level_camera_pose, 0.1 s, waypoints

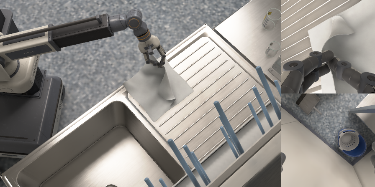R -846 1395 255, 0 100 0, 100 0 -9, 126, tips 0 -75 146, 12 74 147, -12 74 147. L 82 1394 778, 45 80 -39, -89 38 -25, 0, tips 0 9 145, 12 0 146, -12 -3 146. Camera 2418, 0 91 41, 100 0 0
R289849314500600500600500491126t500500500i500500500m500500500 L520849444545580461411538475000t500500500i500500500m500500500

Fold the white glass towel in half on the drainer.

L525856447545581463411538475000t500495498i500503499m500505498
